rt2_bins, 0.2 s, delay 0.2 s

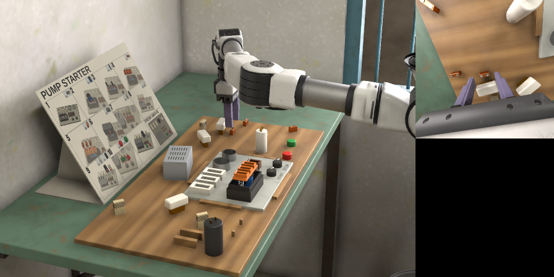R 826 -226 57, -2 -1 -100, -18 98 -1, 44. Camera -35 1311 791, 48 -78 -41, -86 -51 -3

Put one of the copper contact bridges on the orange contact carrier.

0 128 128 125 128 128 128 153
